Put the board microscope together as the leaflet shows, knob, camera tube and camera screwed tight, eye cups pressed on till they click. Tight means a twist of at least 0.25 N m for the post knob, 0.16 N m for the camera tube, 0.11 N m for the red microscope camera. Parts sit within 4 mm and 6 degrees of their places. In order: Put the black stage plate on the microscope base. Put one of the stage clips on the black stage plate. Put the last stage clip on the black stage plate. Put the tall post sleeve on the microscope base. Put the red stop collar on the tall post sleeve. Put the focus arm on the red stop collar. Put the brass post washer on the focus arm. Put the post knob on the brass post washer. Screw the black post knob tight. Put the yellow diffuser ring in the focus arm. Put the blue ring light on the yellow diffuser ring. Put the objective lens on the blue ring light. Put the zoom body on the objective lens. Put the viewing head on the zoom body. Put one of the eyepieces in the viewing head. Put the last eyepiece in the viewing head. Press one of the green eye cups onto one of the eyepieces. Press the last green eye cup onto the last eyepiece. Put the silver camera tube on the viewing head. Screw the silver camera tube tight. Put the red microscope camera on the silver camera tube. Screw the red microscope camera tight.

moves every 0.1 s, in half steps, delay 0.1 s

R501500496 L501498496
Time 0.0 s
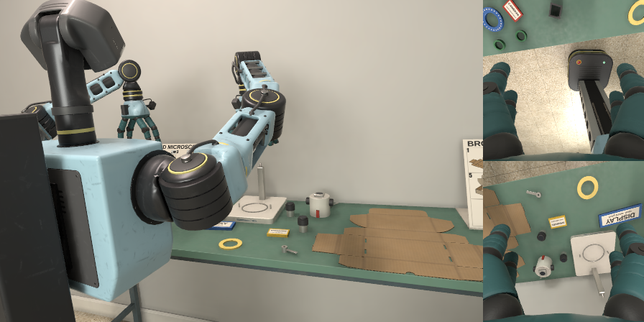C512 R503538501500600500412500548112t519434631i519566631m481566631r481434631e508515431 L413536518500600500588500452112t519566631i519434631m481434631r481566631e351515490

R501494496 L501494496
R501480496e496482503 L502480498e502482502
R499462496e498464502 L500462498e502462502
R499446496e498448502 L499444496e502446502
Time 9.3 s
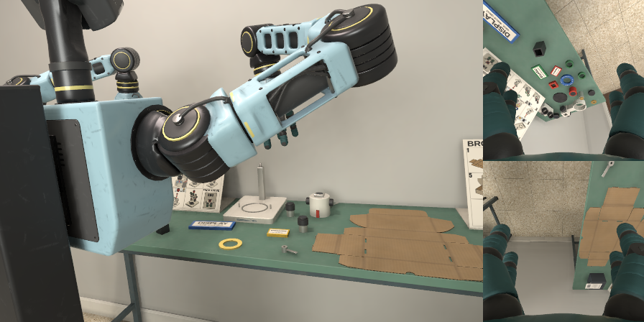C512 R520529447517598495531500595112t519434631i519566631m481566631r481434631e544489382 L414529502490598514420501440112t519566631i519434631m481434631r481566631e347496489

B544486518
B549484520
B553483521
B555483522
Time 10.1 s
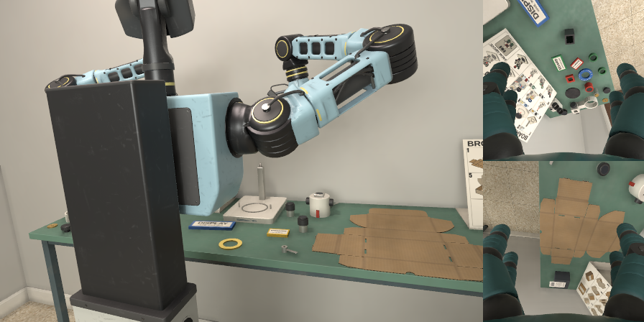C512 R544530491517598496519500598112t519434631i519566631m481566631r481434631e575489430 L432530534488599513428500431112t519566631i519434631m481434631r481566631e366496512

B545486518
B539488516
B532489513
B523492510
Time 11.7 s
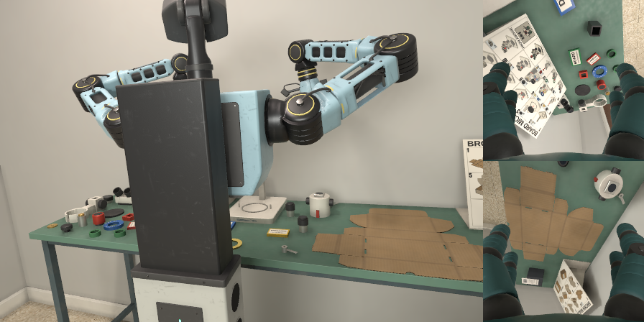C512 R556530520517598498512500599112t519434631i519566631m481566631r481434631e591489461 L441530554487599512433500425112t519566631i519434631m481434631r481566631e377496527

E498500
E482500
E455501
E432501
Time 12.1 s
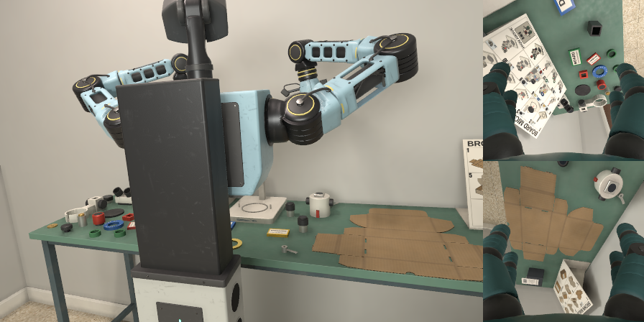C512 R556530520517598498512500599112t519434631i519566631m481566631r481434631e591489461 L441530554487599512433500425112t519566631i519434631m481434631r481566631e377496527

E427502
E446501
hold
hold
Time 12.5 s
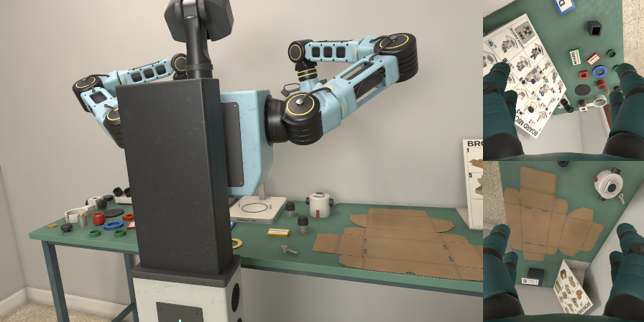C512 R556530520517598498512500599112t519434631i519566631m481566631r481434631e591489461 L441530554487599512433500425112t519566631i519434631m481434631r481566631e377496527

hold
hold
hold
hold
L484512511504484499500
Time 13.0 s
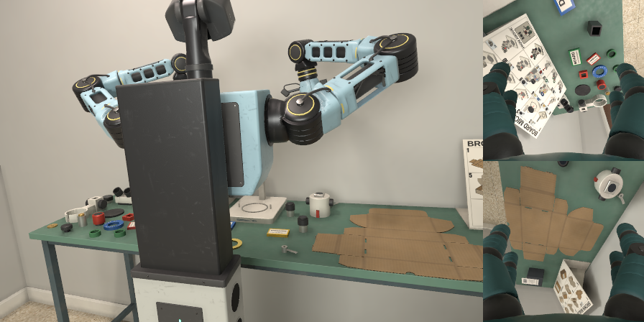C512 R556530520517598498512500599112t519434631i519566631m481566631r481434631e591489461 L441530554487599512433500425112t519566631i519434631m481434631r481566631e377496527

L467526529508468498500t500499501i500502501m500502501r500498501
L445544548513446494500t500495502i500508503m500508503r500492503
L432554560517434493500t500499500i500501500m500501500r500499500
L424560569521426492500t500496501i500507502m500506502r500493502
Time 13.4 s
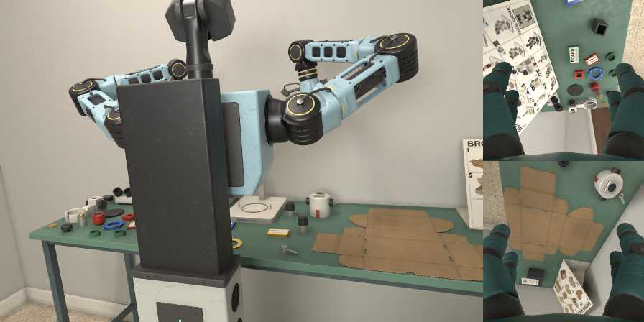C512 R556530520517598498512500599112t519434631i519566631m481566631r481434631e591489461 L435535560487598514451506413110t519564632i519437632m481437632r481563632e374499526

L423564571521422492500t500500498i500499498m500499498r500501498
L421564572522422489500t500496501i500507502m500507502r500493502
L421564570522422489500t500500499i500498498m500498498r500502498
L420564568524422489500t500496501i500505501m500505501r500495501
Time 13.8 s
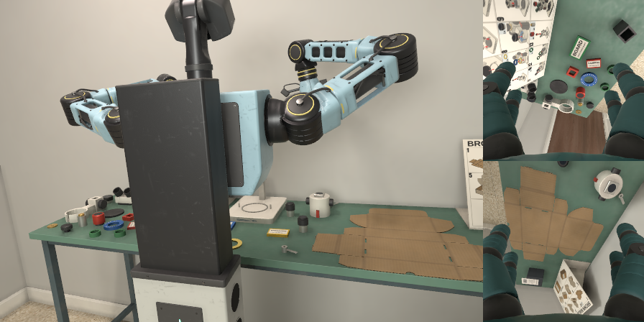C512 R556530520517598498512500599112t519434631i519566631m481566631r481434631e591489461 L421546573485597518497518402104t519561632i519441633m481440633r481559633e368506522

L420564566523422487500t500502500i500496499m500496499r500504499e479524479
L416564561525422486500t500497501i500504501m500504501r500496501
L414562555525422484500t500502499i500497499m500497499r500503499
L409562546525422484500t500496500i500506501m500506501r500494501
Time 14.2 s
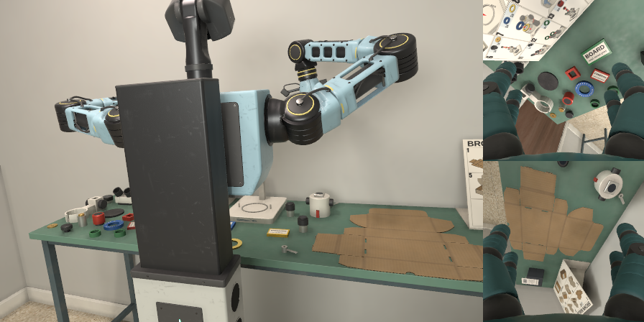C512 R556530520517598498512500599112t519434631i519566631m481566631r481434631e591489461 L407558585483596523544528415103t519560632i519441633m481440633r481559633e364511518

L407562538525424484500t500501499i500498499m500499499r500502499
L402564529526424482500t500496501i500507501m500507501r500493501
L398564522526424482500t500501499i500498498m500498498r500502498
L396562515526424482500t500497501i500504501m500504501r500496501
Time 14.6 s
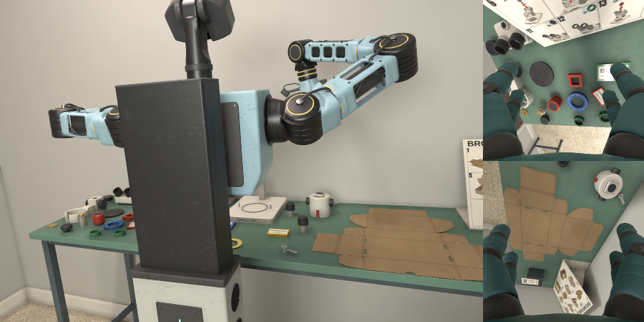C512 R555530520517598498512500599112t519434631i519566631m481566631r481434631e591489461 L390569593481594528580531449099t519558632i519443633m481443633r481557633e360516513

L395562511525426480500t500502499i500496499m500496499r500504499
L392562509527426479500t500497501i500505501m500505501r500495501
L392562509529426477500t500500499i500498499m500498499r500502499
L392562509529426477500t500496501i500506501m500506501r500494501
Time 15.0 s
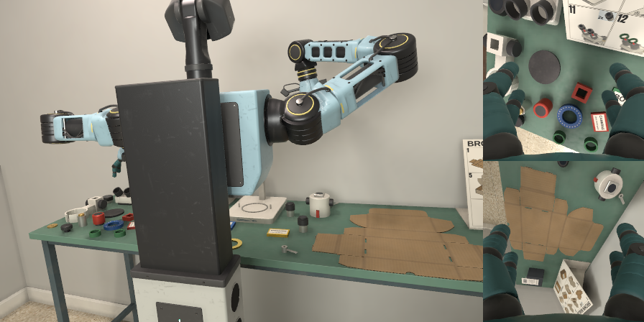C512 R555530520517598498512500599112t519434631i519566631m481566631r481434631e591489461 L371581595479592532597524495097t519558632i519444633m481444632r481556633e356520507

L394564509526426475500t500501499i500498499m500498499r500502499
L398568510525432478500t500497501i500505501m500505501r500495501
L412572512523442480500t500503499i500496499m500496499r500504499
L437566513517460487500t500497500i500505500m500505500r500495500
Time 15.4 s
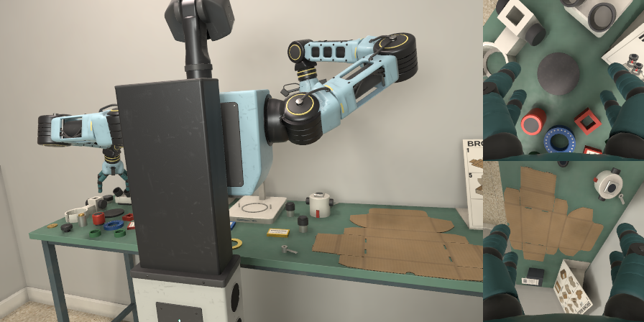C512 R555530520517598498512500599112t519434631i519566631m481566631r481434631e591489461 L353593597477590536592507540094t519556632i519446633m481446633r481554633e355522504

L462554511510478493500t500493501i500511501m500512501r500489501
L483534507t500490501i500516501m500516501r500484501
Lt500504499i500494499m500494499r500506499
Li500489498m500488498
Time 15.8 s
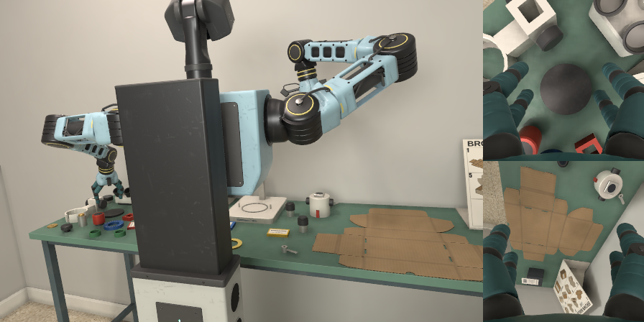C512 R555530520518598498512500599112t519434631i519566631m481566631r481434631e591489461 L346602600477589538585500552077t519549633i519456633m481456633r481544633e357523508

hold
Lt500503499r500507498
hold
hold
hold
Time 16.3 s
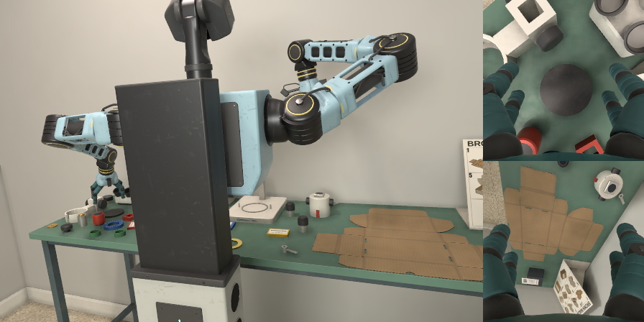C512 R555530520518598498512500599112t519434631i519566631m481566631r481434631e591489461 L346602600476589539585500552098t519558631i519443631m481443631r481558631e357523508

L503496497
hold
hold
hold
L503516497
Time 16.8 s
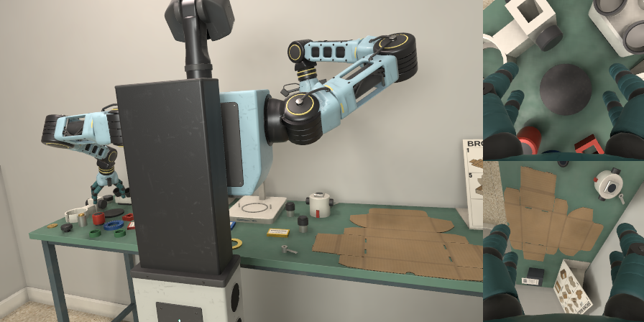C512 R555530520518598498512500599112t519434631i519566631m481566631r481434631e591489461 L346602600476589539585500552098t519558631i519443631m481443631r481558631e357523508

L506536498
L506552498
L504554499502500499500
L501548498
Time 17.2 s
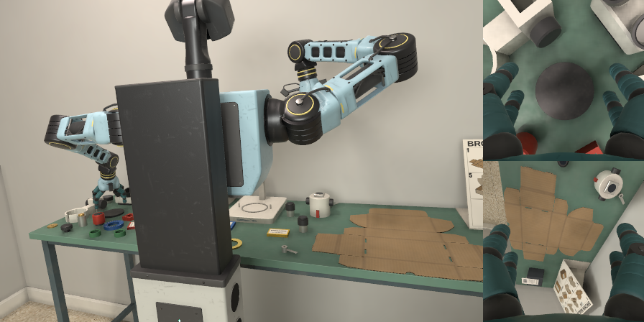C512 R555530520518598498512500599112t519434631i519566631m481566631r481434631e591489461 L347609600477589539585500552098t519558631i519443631m481443631r481558631e358524510

L501538496
L501522496
hold
hold
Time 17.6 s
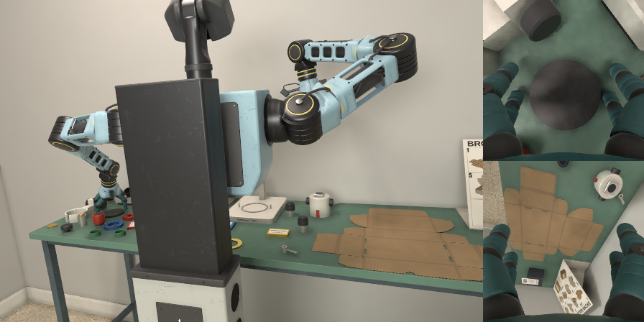C512 R555530520518598498512500599112t519434631i519566631m481566631r481434631e591489461 L347615600477589539585499552098t519558631i519443631m481443631r481558631e360525513

hold
Lt500488500i500511500m500511500r500487500
hold
Lt500488500i500511500m500511500r500488500
Lt500488500i500511500m500498500r500503500
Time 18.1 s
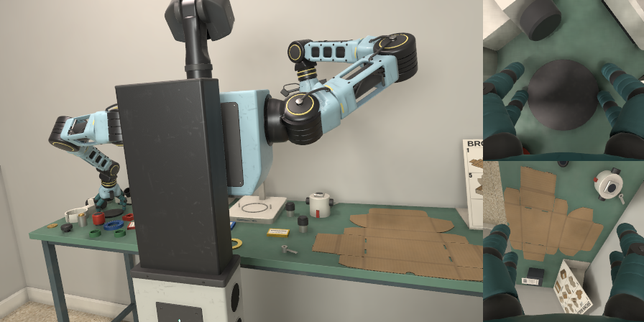C512 R555530520518598498512500599112t519434631i519566631m481566631r481434631e591489461 L347616600477589539585499552080t519548631i519451631m481449631r481550631e360525513

Lt500494500i500511500
Lt500495500i500509500
Lt500496500i500504500
Lt500498500m500503501r500496501
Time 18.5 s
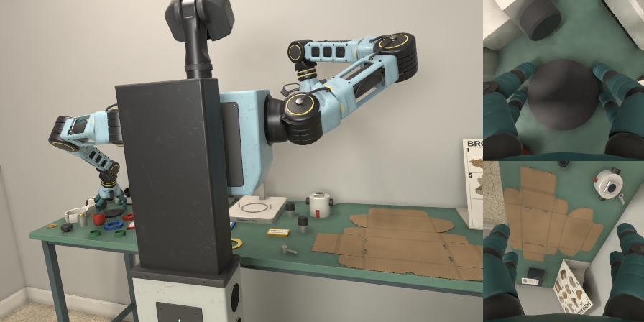C512 R555530520518598498512500599112t519434631i519566631m481566631r481434631e591489461 L347616600477589539585499552061t519540631i519462631m481446631r481553631e360525513

Lt500493499i500509499m500512501r500487501
Lt500499500i500502500m500510500r500489500
Lt500497500i500505500m500504501r500496501
Lt500497500i500505499m500506501r500494501
Lt500494499i500509498m500510500r500491500
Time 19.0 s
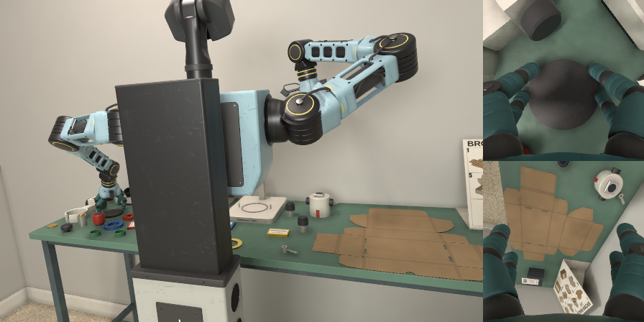C512 R555530520518598498512500599112t519434631i519566631m481566631r481434631e591489461 L347615600477589539585499552053t519535631i519466631m481451632r481547631e360525513

Lt500494499i500509498m500512500r500489500
Lt500495500i500508499m500514500r500487500
Lt500506501i500491501m500511499r500492499
Lm500510499r500491499
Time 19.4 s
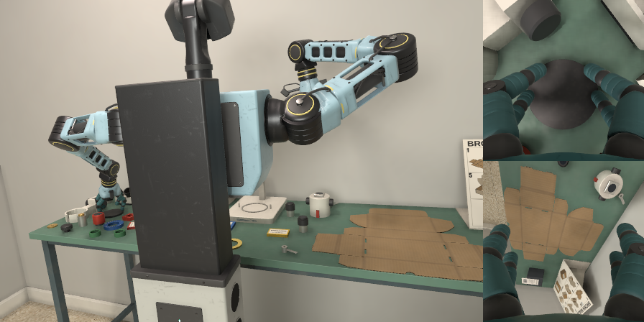C512 R556530520517598498512500599112t519434631i519566631m481566631r481434631e591489461 L347615600477589539585500552038t519529630i519475629m481456632r481543632e360525513

Lm500511499r500490499
Lm500513499r500489499
Lm500514499r500487499
Lm500515499r500486499
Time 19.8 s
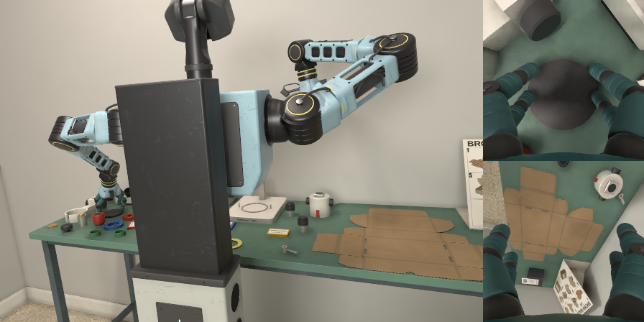C512 R555530520518598498512500599112t519434631i519566631m481566631r481434631e591489461 L347615600477589539585500552055t519536631i519465631m481457631r481543631e360525513

Lm500517499r500484499
Lm500518498r500483498
Lm500519498r500481498
L501496498m500520498r500480498
L502488499m500522498r500478498
L502476499m500523497r500477497
L502460499m500524497r500476497
L501450498m500526497r500474497
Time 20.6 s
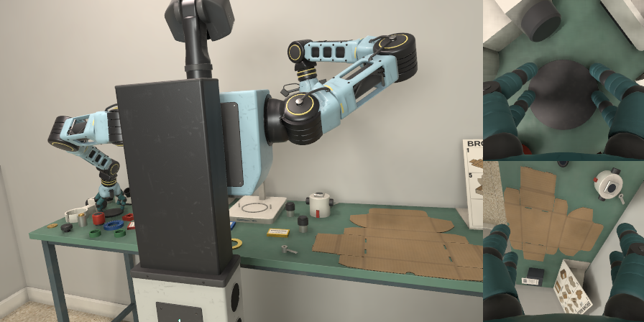C512 R555530520518598498512500599112t519434631i519566631m481566631r481434631e591489461 L347614600477589539585500552055t519536631i519464631m481457631r481543631e359525512

L501446498m500527496r500473496
L501456498m500528496r500472496
L499474498m500529496r500470496
Lm500531495r500469495
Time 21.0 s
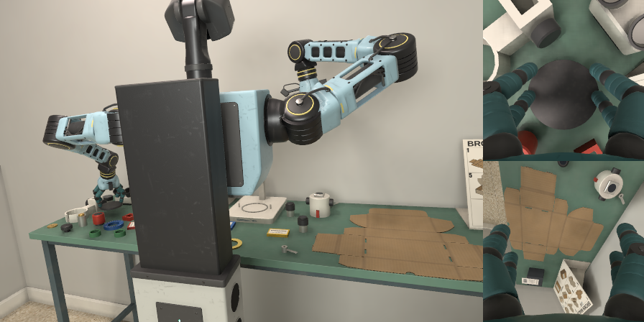C512 R555530520518598498512500599112t519434631i519566631m481566631r481434631e591489461 L347605600477589539585499552055t519536631i519464631m481457631r481543631e357523509

Lm500532495r500468495
L501496498m500533494r500467494
Lm500534494r500465494
L506484492m500535493r500464493
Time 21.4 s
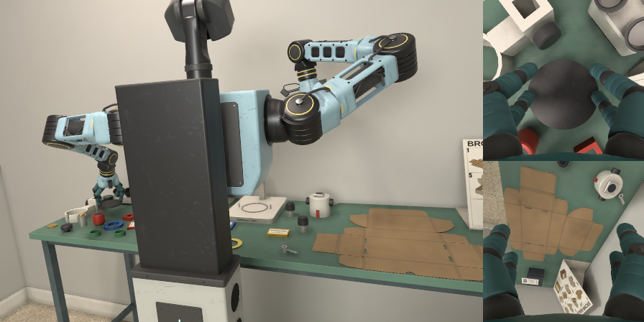C512 R555530520518598498512500599112t519434631i519566631m481566631r481434631e591489461 L347604600477589539585499552055t519536631i519464631m481457631r481543631e357523508

L516464485498502501500m500537493r500463493
L538454474496510501500m500538492r500462492
L566458463494520500500m500539491r500461491
L591472456491528498500m500540491r500460491
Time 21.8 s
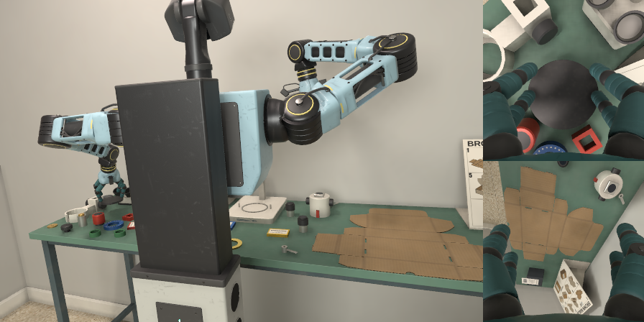C512 R555530520518598498512500599112t519434631i519566631m481566631r481434631e591489461 L351599597478589539587500549055t519536631i519464631m481457631r481543631e356522505

L605484454489532499500m500541490r500459490
L612492454489534499500m500542489r500457489
L613494453489536499500m500543489r500456489
L613494453489536497500m500544488r500455488
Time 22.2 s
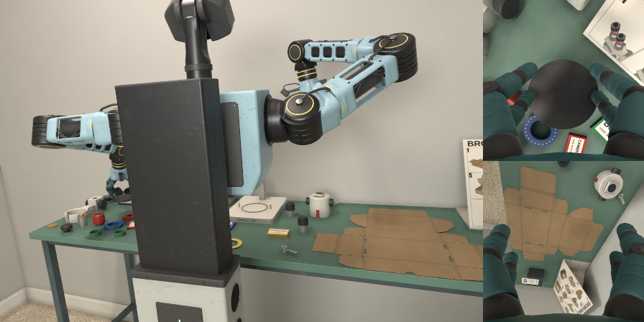C512 R555530520518598498512500599112t519434631i519566631m481566631r481434631e591489461 L369596589485592537595503531055t519536631i519464631m481457631r481543631e354522500

L613494452491536497500m500545488r500454488
L613494452491536497500m500546487r500454487
L613494452491536498500m500547487
L613494454493538498500
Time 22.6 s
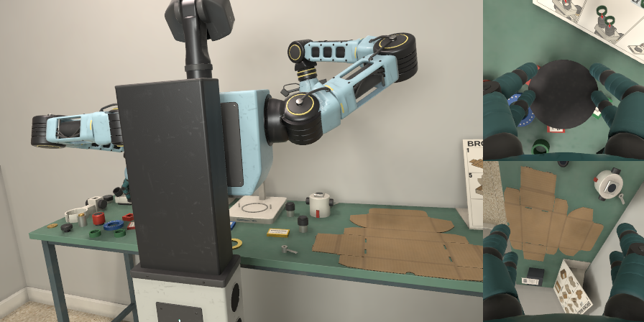C512 R555530520518598498512500599112t519434631i519566631m481566631r481434631e591489461 L389595581494594535599503510055t519536631i519464631m481457631r481543631e353522499

L613496454495538497500
L614496455494538495500
L615494459494538495500
L617494467496538495500e522498554
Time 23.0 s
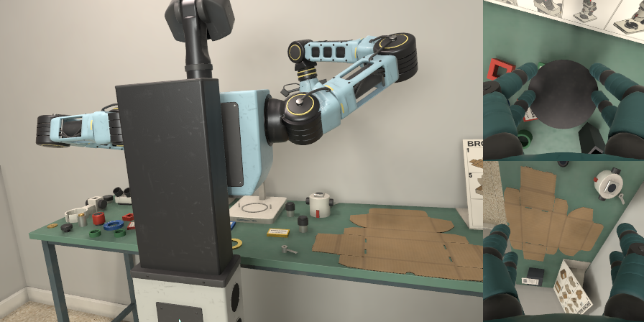C512 R555530520518598498512500599112t519434631i519566631m481566631r481434631e591489461 L409595574502595532599502487055t519536631i519464631m481457631r481543631e355522503

L619494473496538495500e530494564
L619494479499538496500e540494571
L619494485499538496500e545492574
L618494490501538496500
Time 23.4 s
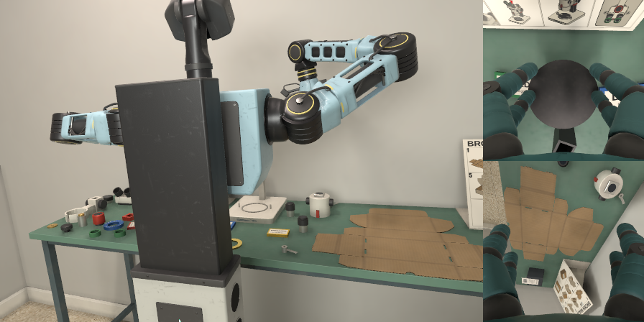C512 R555530520518598498512500599112t519434631i519566631m481566631r481434631e591489461 L430594569511595529593500464055t519536631i519464631m481457631r481543631e360521513

L618492496500536494500
L619494500502536493500
L620494504502536493500
L620494504504536493500e578496566
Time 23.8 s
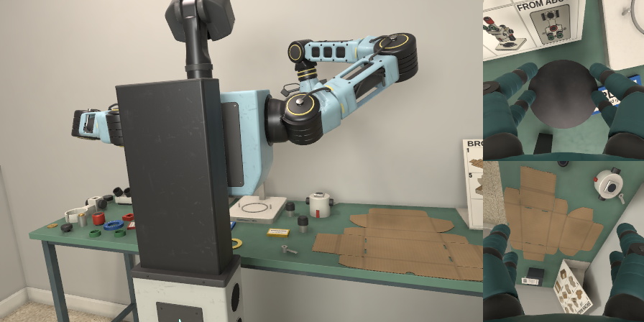C512 R556530520518598498512500599112t519434631i519566631m481566631r481434631e591489461 L452593569520594526583498444055t519536631i519464631m481457631r481543631e370520527

L618494504504536493500
L618494504507536494500
L618494504508536491500
L618494504508536491500
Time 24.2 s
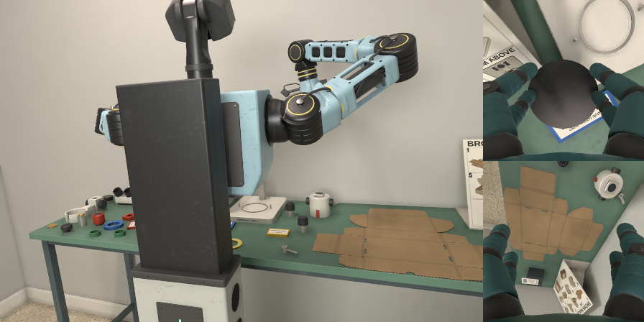C512 R556530520518598498512500599112t519434631i519566631m481566631r481434631e591489461 L473592570528593523569497427055t519536631i519464631m481457631r481543631e384520537

L619494506508536491500e590504536
L617498507510534491500
L612506506510532491500
L593520505508524493500
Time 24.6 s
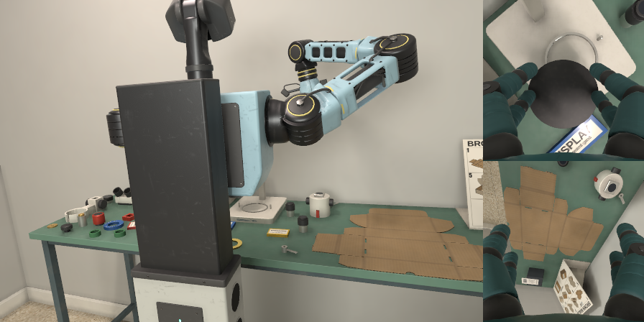C512 R556530520518598498512500599112t519434631i519566631m481566631r481434631e591489461 L495592571537591520551498414055t519536631i519464631m481457631r481543631e400521544

L562536506505514496500
L533534507503506497500
L512522505
L502508501
